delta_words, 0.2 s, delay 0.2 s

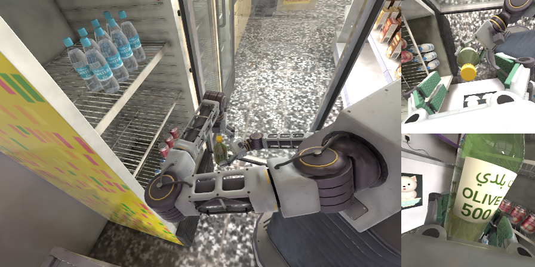R -25 894 584, -93 8 -35, -35 0 94, 70. L -13 725 588, 1 100 1, 98 0 -18, 108. Camera 1731, -10 75 65, 99 14 0

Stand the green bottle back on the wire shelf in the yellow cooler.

R up 1 close 12 L right 2 down 18 near 5 tipaway 12 ccw 3 tipleft 3 open 1
